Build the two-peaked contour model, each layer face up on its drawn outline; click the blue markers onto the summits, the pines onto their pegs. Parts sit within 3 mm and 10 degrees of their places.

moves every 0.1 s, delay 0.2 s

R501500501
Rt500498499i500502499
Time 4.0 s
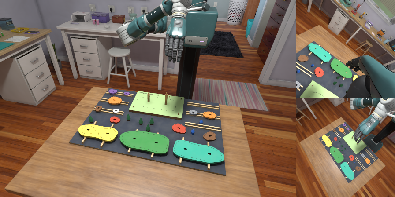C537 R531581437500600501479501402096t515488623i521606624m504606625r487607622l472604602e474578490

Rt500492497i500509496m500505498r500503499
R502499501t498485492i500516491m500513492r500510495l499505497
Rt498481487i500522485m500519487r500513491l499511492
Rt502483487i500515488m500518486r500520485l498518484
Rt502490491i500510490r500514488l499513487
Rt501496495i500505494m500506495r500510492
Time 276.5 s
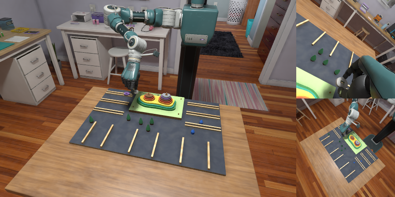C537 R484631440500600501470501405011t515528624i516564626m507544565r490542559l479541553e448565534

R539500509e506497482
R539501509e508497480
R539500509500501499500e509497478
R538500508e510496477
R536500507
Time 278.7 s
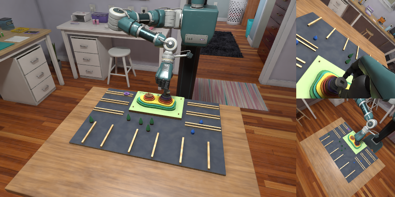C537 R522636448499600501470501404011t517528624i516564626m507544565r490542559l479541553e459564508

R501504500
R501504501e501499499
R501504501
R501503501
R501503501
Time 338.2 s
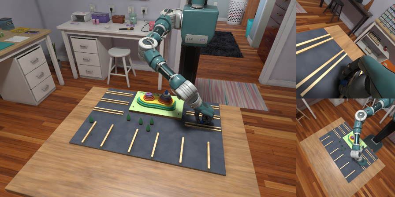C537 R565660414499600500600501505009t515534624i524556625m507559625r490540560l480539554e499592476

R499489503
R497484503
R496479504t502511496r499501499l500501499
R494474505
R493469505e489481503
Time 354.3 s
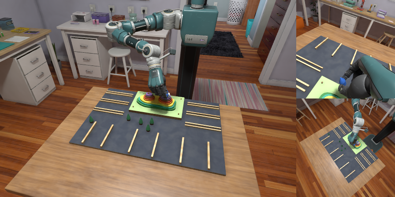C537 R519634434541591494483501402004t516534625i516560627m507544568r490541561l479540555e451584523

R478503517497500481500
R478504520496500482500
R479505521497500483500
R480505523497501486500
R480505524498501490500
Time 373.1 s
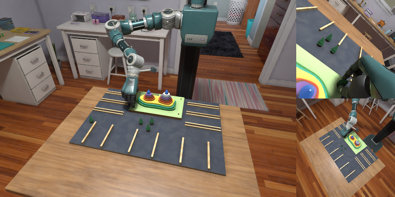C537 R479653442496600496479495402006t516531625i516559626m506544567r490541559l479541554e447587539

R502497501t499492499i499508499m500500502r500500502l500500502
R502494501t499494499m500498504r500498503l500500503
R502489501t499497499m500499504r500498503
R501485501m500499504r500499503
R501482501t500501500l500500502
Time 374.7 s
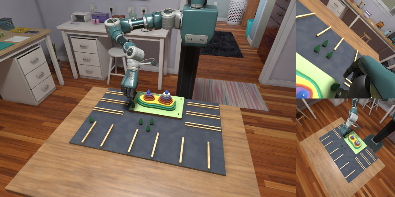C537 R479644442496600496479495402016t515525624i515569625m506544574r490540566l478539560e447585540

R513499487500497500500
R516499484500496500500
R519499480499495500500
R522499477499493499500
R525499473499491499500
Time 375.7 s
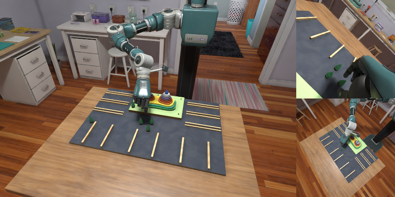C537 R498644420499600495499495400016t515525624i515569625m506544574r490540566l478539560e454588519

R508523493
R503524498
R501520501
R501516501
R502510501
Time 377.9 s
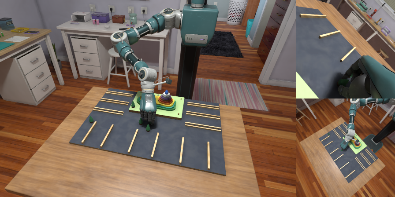C537 R503658414500600494505494400005t515532624i516561626m506544574r490540566l479539560e460596511

Rm500500497r500500497l500500497
R502499501m500500497
R502497501m500500497r499501498l500501498
R502495501
R503491501
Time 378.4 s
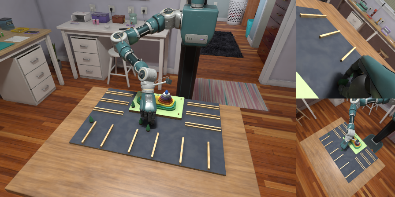C537 R503658414500600494505494400004t515533624i516560625m506544569r491540561l479539555e460596511

R504487502m500500499r500501498l500501499e498492498
R507483503
R510480504
R518482507501500501500
R524486509
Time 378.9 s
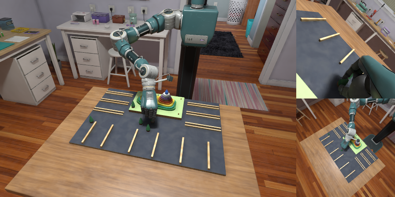C537 R505653414500600494505494400004t515533624i516560625m506544567r490541559l478541553e459593511

R530492512
R534497513
R536500514
R537501514501500500500
R535501514e510503487
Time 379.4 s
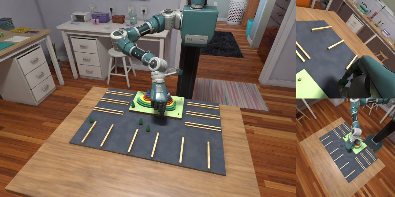C537 R515647418499600494505495400004t515533624i516560625m506544567r490542559l478541553e461593508

R532501513
R527500511
R524501510
R517504507
R511507505
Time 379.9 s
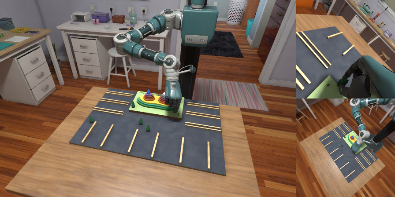C537 R532648425500600495505495400004t515533624i516560625m506544567r490542559l478541553e466595502

R505508502
R502506501
R501503501
hold
hold
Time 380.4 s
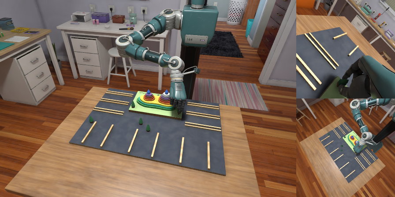C537 R538651427500600495505496400004t515533624i516560625m506544567r490542559l478541553e468598500

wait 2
R500500500
hold
R500500501
R500501501
R500502501
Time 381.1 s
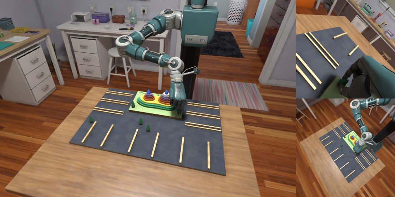C537 R538651427499600495505495400004t515533624i516560625m506544567r490542559l478541553e468598501

R501503501
R501503501
R501503501
R501503500
R501503500
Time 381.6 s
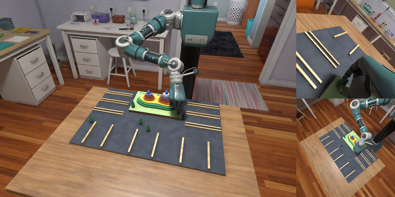C537 R538653427500600495505495400004t515533624i516560625m506544567r490542559l478541553e468599501

R501503501
R501502501
R501502501
hold
hold
R501499501
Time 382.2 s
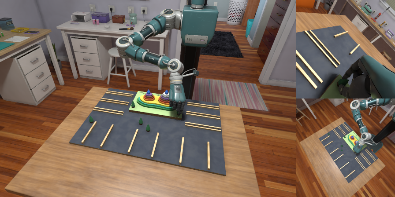C537 R538654427500600495505495400004t515533624i516560625m506544567r490542559l478541553e468599501

R501498500
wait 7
R501499501t500503499i500497499
Rt500501500i500501500
Rt500499500
Rt500498500i500502500
Rt500498500i500502500
Rt500497500i499503500
Rt500495500i499506500m500500502r500500502l500500502
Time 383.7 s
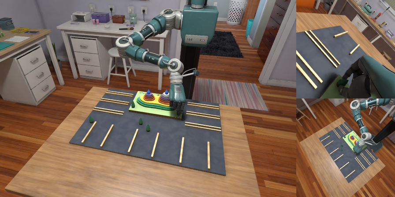C537 R538654427500600495505495400007t515531624i516561625m506544567r490542559l478541553e468599501

Rr500498503l500500503
Rt500497500i500504500m500500502r500497504l501498505
Rm500500502r500498503l501498503
Rm500500502r500500502l501499503
Rm500500502r500500502l500500502
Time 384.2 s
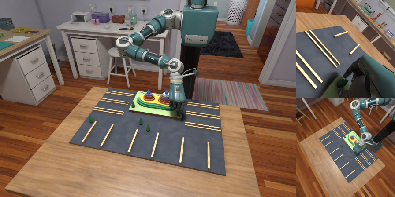C537 R538654427500600495505495400015t515526624i515568625m507544569r490539562l479540557e468599501

Rm500500502
Rm500500502r500501501
R501499501m500500502r500501501
R501497501m500500502r500501501
R501492501
R501486500m500500502
R501483500e498489498
R501482501
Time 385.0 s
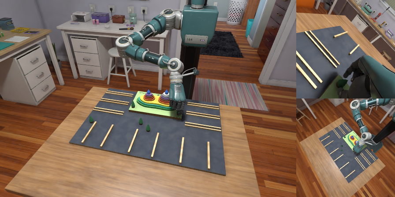C537 R538653427500600495505495400015t515526624i515568625m507544573r490540566l479539560e468599501

R501484501
R501489501
R501494500
R501497500
hold
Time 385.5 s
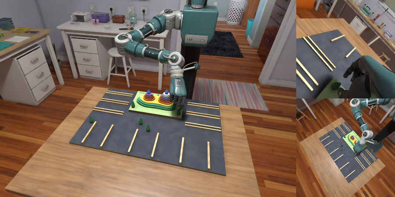C537 R538645427499600495505495400015t515526624i515568625m507544575r490540566l479539560e467595500

hold
hold
R500500500
R497500499
R493500496
R490499494500499501500
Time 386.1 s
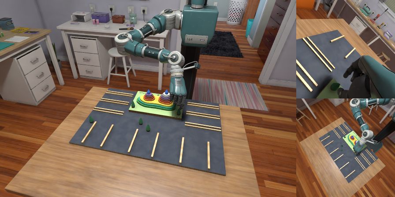C537 R537644427499600495505495400015t515526624i515568625m507544575r490540566l479539560e467594500

R486499491500498501500
R482499489500497500500
R478499486499496499500
R474500484499495500500
R470500481499494500500
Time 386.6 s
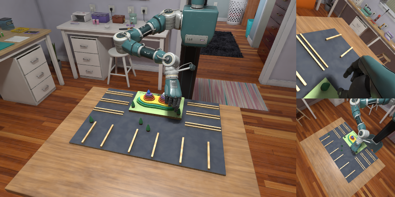C537 R530644422499600496508496400015t515526624i515568625m507544575r490540566l479539560e465593502

R467499479500492500500
R464498478500491499500e494491506
R463498477499491500500e496491503
R463499477499492500500
R466501478499493500500
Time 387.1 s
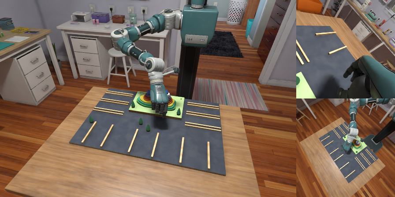C537 R513644412501600495521495402015t515526624i515568625m507544575r490540566l479539560e461590506

R474509483499495500500
R483518490499497500500
R492523496500498500500
R498522499
R501519500
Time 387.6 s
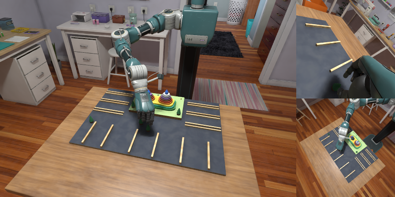C537 R499649403502600494530494405015t515526624i515568625m507544575r490540566l479539560e462591505

R502515501
R501510501
R501506501
hold
R502501501
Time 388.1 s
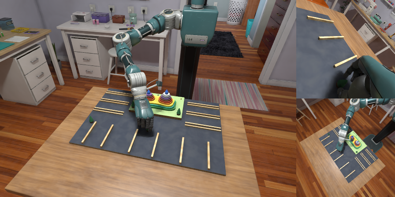C537 R499657402502600495531494405015t515526624i515568625m507544575r490540566l479539560e464595505

hold
hold
Rt500502500i500497500
R502498502t500504500i500495500
Rt500504500i500495500
R501499502t500504500i500495500
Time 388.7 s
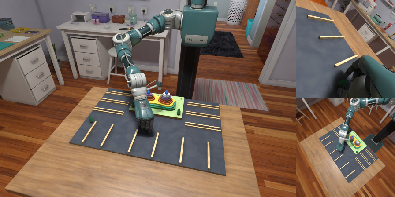C537 R499658403502600495531494405014t515527624i515567625m507544575r490540566l479539560e464595505

Rt500503500i501495500
Rt500503500i501495500
Rt500504500i501495500
Rt500501500i500498499
Rt500505499i500494498m500500498r500500498l500500498
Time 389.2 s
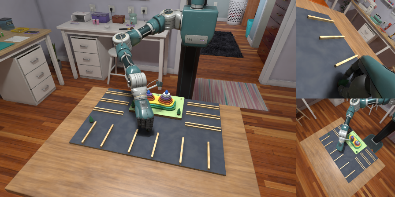C537 R499658403502600495531494405006t515531624i516560626m507544575r490540566l479539560e464595505

Rm500500497r500500497
Rt501506498i501494498l501500497
Rm500500497r500500497
Rm500500497r500500497l501501498
Rt500506499m500500497l500500498
Rm500500497r500501498l500501498
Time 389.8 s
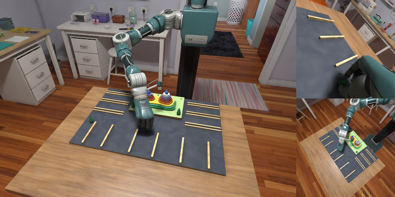C537 R499658403502600495531494405004t515532624i516559625m507544572r490540563l479539557e464595505

R501497501
R502495501
R502491501
R503487502
R504482502e498490500
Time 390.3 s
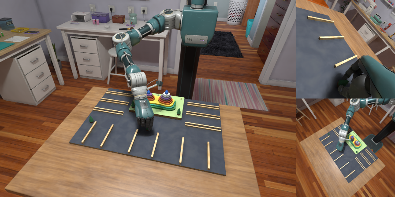C537 R499657403502600495531494405004t515532625i516559625m507544568r490541560l479540554e463595505

R505478503
R508475506
R513475511
R521479517
R528486522
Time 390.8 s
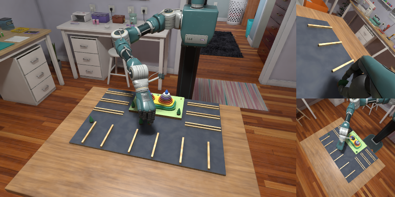C537 R501647405501600494531494405004t515532625i516559625m507544568r490541560l479540554e462591506

R532492525501500500500
R533494526501500501500
R534496527e498497502
R534496527
R534496527501500500500
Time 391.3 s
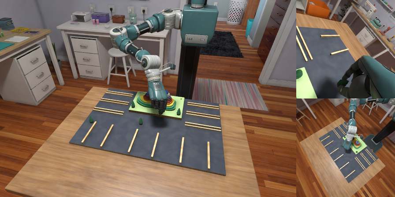C537 R514641415501600495531495405004t515532625i516559625m507544568r490541560l479540554e459588509

R534496527
R533498529501500500500
R530499531
R526502534501500501500
R522505536e499503502
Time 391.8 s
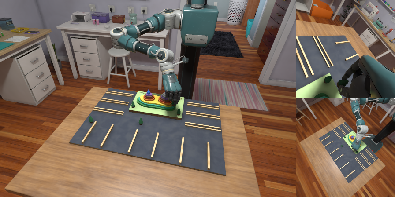C537 R532640430501600496530496405004t515532625i516559625m507544568r490541560l479540554e460589508

R519508537
R515509537
R513510535
R512509531
R511509525
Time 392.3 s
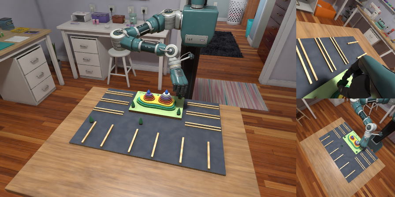C537 R542643448500600496530496405004t515532625i516559625m507544568r490541560l479540554e459592510

R509511519
R506512512t501507498i500495499m500500499r500501499l500500499
R504513507501499500500
R502510503
R501506501
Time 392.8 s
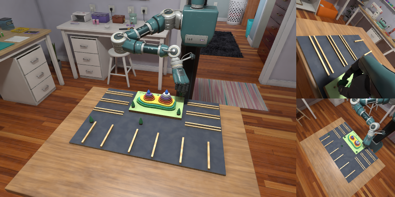C537 R546648458500600496530497405004t515532624i516559626m507544567r490541559l479541554e460597511

hold
R501501501
hold
hold
hold
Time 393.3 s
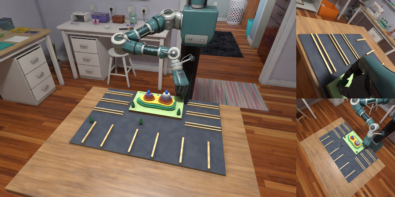C537 R546651459500600497531497405004t515533624i516559626m507544567r490542559l479540553e460598512

hold
R501500501
hold
R501501502
R501502502
R501503501
R501503501
R501504501e500499500
R502504501e500499500
R501503500
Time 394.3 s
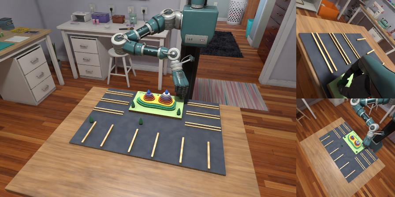C537 R546652459500600497531497405004t515533624i516559626m507544567r490542559l479540553e460599512

R501503500
R501503500
hold
R501502500
hold
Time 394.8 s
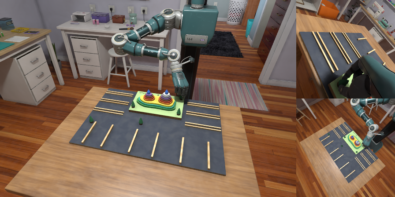C537 R546654459500600497531497405004t515533624i516559626m507544567r490542559l479540553e460599512

R501500501
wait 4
R501500500
hold
R501499500
R501497501
hold
R501497500
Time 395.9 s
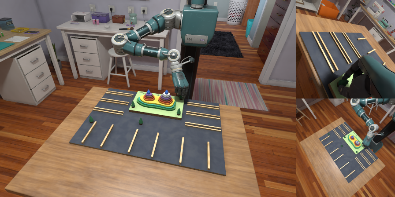C537 R546654459500600497531497405004t515532624i516559626m507544567r490542559l479540553e460599512

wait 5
R501498501t500503499i501497499
R501499501t500501500i500501500
Rt500499500
Rt500498500i499502500
Rt500498500i499502500
Rt500497500i499503500
R501498501t500494500i500508500m500500502r500500502l500500502
R501495501t500496500m499501503r500499505l501498503
R501489501m499501504l501498503
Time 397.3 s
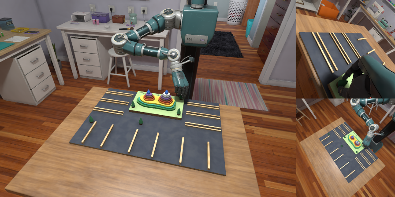C537 R546653459500600497531497405009t515529625i515562626m507544567r490542559l479540553e460599512

R502485501i500501500m500500502r500499504l500499503
R502483501m500500502l500500502
R501483501m500500502r500500502
R501487500l500500502
R501492501m500500502
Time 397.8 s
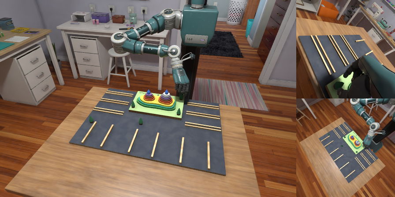C537 R546648459500600497531497405016t515525625i515568626m506544571r491540565l479539558e460597512

R501497501
R501498501
Rm500499501
hold
hold
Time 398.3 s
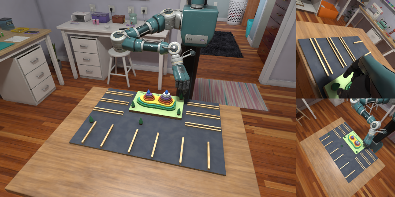C537 R546644459500600497531497405016t515525625i515568626m506544573r491541566l479539560e459595511

R500499499
R499499497
R497498492
R496497488
R494496483499498500500
R493495480499496500500
R490494475500493500500e497488501
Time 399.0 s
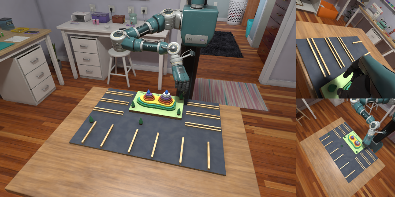C537 R545643457500600497531497405016t515525625i516568626m506543574r491541566l479539560e459594511

R489493471500491500500e497486500
R484493467500488500500
R479494466499486500500
R472496467499484499500
R467498471499482499500
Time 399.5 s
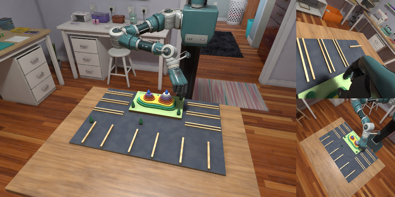C537 R539640442500600497544497410016t515525625i516568626m506543574r491541566l479539560e458589511

R463501476499481500500
R461503480499481500500
R461504482499481499500
R460505482499481499500
R461505482499482500500
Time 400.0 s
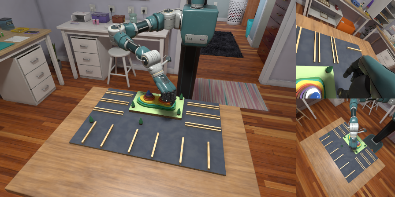C537 R521640428502600497569496428016t515525625i516568626m506543574r491541566l479539560e456586513

R461505482500483500500
R460505483500484500500
R462505483499486500500
R469511487499489500500
R479518491500493501500
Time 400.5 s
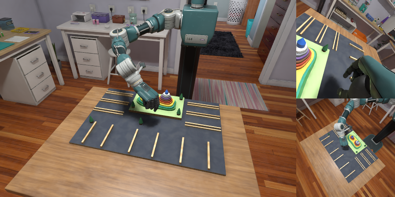C537 R500643418505600497588495452016t515525625i516568626m506543574r491541566l479539560e460591508

R489523496500496501500
R497523499e508507493
R500520501e505506496
R501515501
R501511501
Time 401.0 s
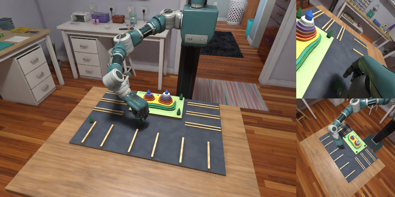C537 R490652414506600497593494463016t515525625i516568626m506543574r491541566l479539560e466595501

R501506501
R501502501
hold
hold
R501500501t500506500i500494500
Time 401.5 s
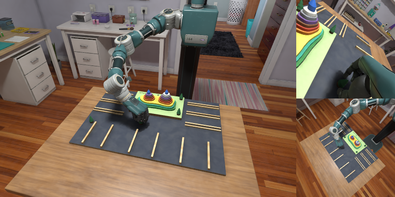C537 R490657414505600497593494463016t515525625i516568626m506543574r491541566l479539560e467597501

hold
R501500501i500493500
Rt500505500i501493500
Rt500505500i501493500
Rt500502500i500496500
Rt500504499i500494498l500500499
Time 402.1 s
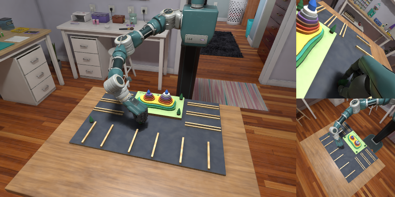C537 R490658414505600497593494463005t515532625i516560626m506543574r491541566l479539560e467597501

Rt500506498i501493497m500500497r499500497l501500498
Rt500509497i501492497l501500497
Ri501491498m500500497r500500497
Rt501508498m500500497r500500497l500500497
Rm500500497
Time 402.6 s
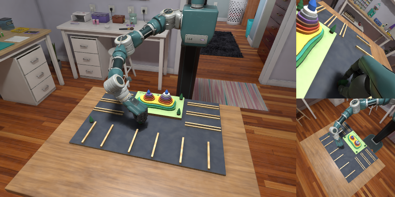C537 R490658414505600497593494463004t515532625i516559626m506544572r490541564l479539558e467597501

hold
Rm500500497r500501498l500501499
hold
R501498502
R501496502
R502491504
R503487505
